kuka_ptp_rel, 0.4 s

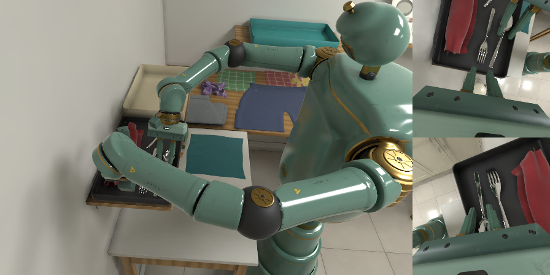R joints 93 10 -98 67 -90 69 -52, 540 49 370, 5 47 -88, 99 -11 0, 24. L joints 96 29 -91 54 145 -98 -36, 592 179 423, 0 -42 -91, -100 0 0, 24. Torso joints 499. Base. Camera 417 648 1028, 0 -74 -68, -100 -5 5

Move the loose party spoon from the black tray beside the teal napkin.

R: PTP_REL {A1 -0.45, A2 -0.17, A3 -0.09, A4 -0.37, A5 -0.06, A6 -0.32, A7 -0.17}
L: PTP_REL {A1 -0.01, A2 -0.05, A3 0.00, A4 -0.10, A5 0.02, A6 -0.03, A7 -0.03}
